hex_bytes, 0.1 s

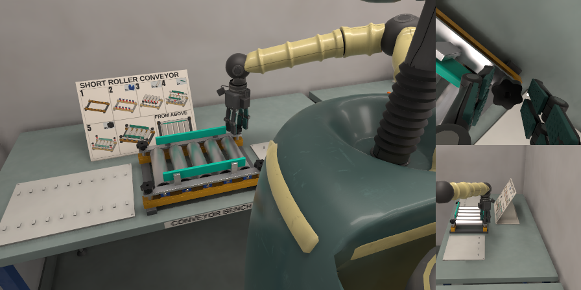R 63 560 952, 0 100 0, 77 0 64, 48. Base. Camera 659, -1 56 83, 100 2 0

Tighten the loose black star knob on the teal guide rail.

7F77FF7FE80C7FA7ADEE0800800800
